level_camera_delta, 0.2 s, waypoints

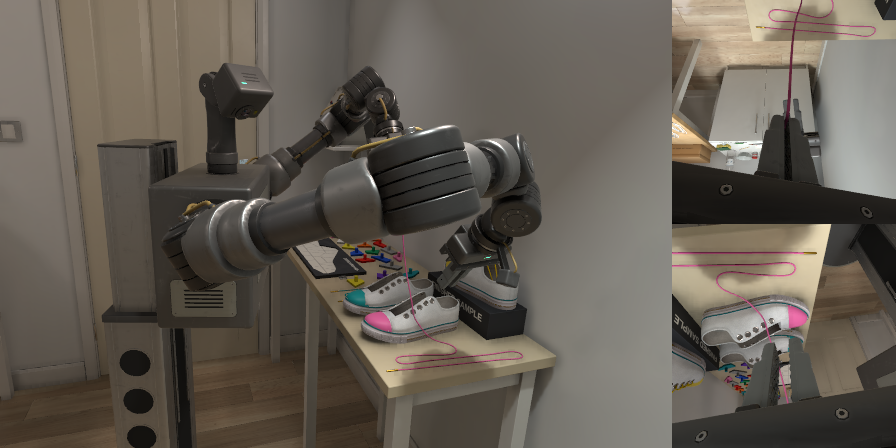R 223 293 751, -29 81 52, -88 0 -48, 12. L 149 148 921, 19 81 -56, 98 -14 13, 2. Base. Camera 507, 1 25 97, 100 -4 0

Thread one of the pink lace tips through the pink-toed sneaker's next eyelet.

R500500500 L496430529481492501498 B500500500
